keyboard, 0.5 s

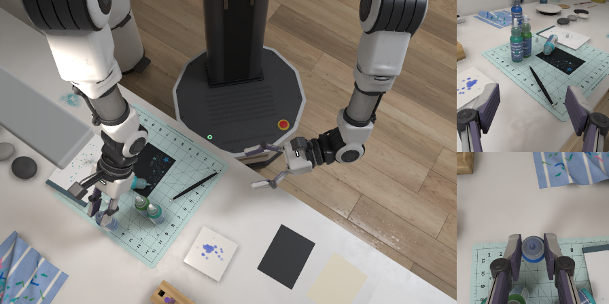R -278 883 211, -37 77 -52, -81 0 59, 24. L 55 905 324, -95 27 -17, -18 0 98, 72. Camera 1030, 0 93 37, 100 0 0

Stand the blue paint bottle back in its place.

R> a4 f37 w2 e2 x24
